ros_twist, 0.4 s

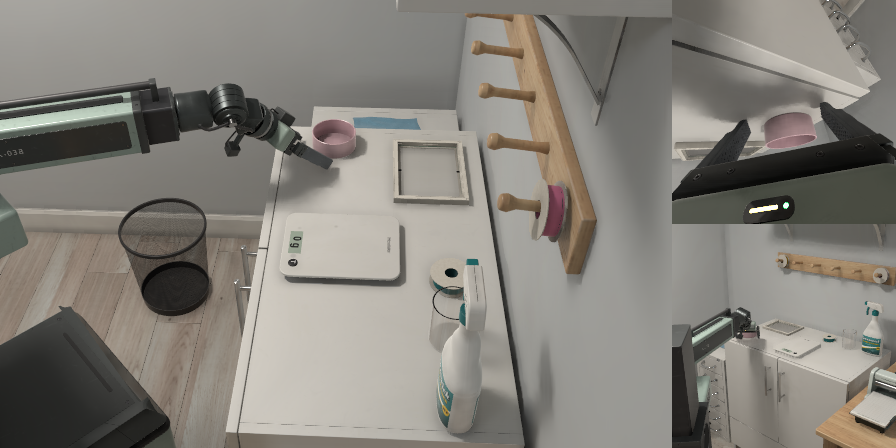R 724 -273 23, 70 -7 -71, 9 100 -1, 110. Camera -102 -1270 992, 49 55 -68, 74 -67 0

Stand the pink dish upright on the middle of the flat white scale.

twist: {linear: {x: 0.119, y: -0.014, z: 0.001}, angular: {x: 0.00, y: 0.00, z: 0.00}}
gripper: {position: 0.110}
